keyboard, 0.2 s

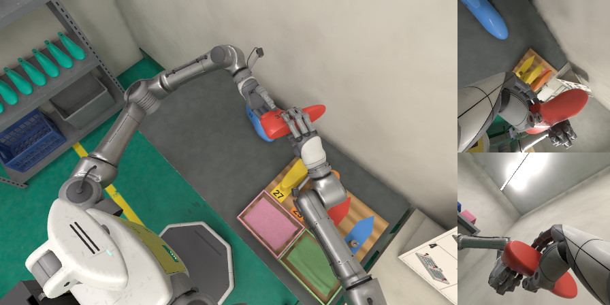R 128 647 371, -40 21 89, -13 -98 18, 68, tips 12 10 134, 25 94 135, 7 95 136, -12 95 131. L 97 665 427, 48 -26 -84, -20 -96 18, 20, tips 16 -32 133, 25 -67 135, 6 -69 135, -11 -67 131. Base. Camera 978, -7 91 40, 100 7 0

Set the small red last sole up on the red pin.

R> a1 f1 w3 x9 thumb 1 11 -1 index 0 -5 0 middle 0 -5 -1 L> x15
